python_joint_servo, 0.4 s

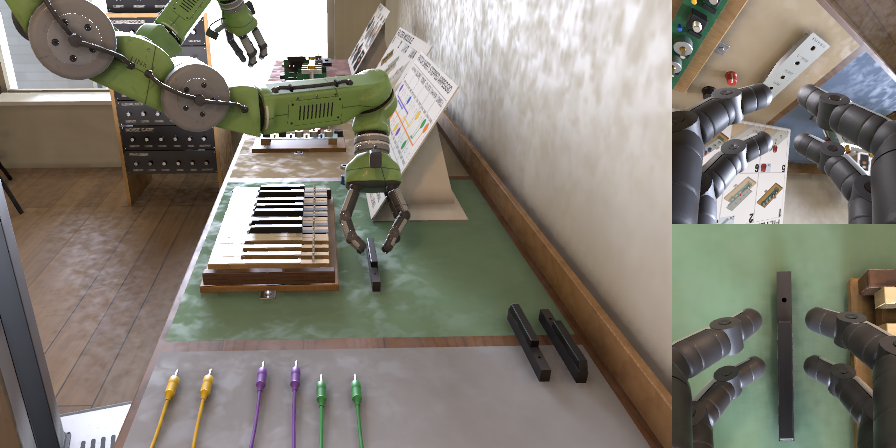R joints -11 22 25 44 102 130 -26, 552 -235 51, -14 -53 -84, -97 25 1, 27, tips 18 -21 147, 18 22 146, -18 22 147, -18 -22 147. L joints 35 -5 52 83 128 123 32, 483 525 239, 32 42 -85, -44 86 26, 15, tips 19 16 146, 18 -16 146, -18 -16 146, -18 15 146. Torso joints 758. Base. Camera 250 -1051 486, 25 87 -42, 96 -28 0
right.servo_j([-0.185, 0.382, 0.429, 0.760, 1.781, 2.278, -0.454])
right.gripper.move(0.027)
right.move_thumb(0.018, -0.021, 0.147)
right.move_index(0.018, 0.022, 0.146)
right.move_middle(-0.018, 0.022, 0.147)
right.move_ring(-0.018, -0.022, 0.147)
left.servo_j([0.604, -0.094, 0.908, 1.448, 2.232, 2.142, 0.561])
left.gripper.move(0.015)
left.move_thumb(0.019, 0.016, 0.146)
left.move_index(0.018, -0.016, 0.146)
left.move_middle(-0.018, -0.016, 0.146)
left.move_ring(-0.018, 0.015, 0.146)
torso.move(0.758)
base.move(0.000, 0.000, 0.000)

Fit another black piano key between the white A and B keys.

right.servo_j([-0.184, 0.389, 0.398, 0.767, 1.814, 2.236, -0.412])
left.move_thumb(0.019, 0.015, 0.146)
left.move_index(0.018, -0.015, 0.146)
left.move_middle(-0.018, -0.015, 0.147)
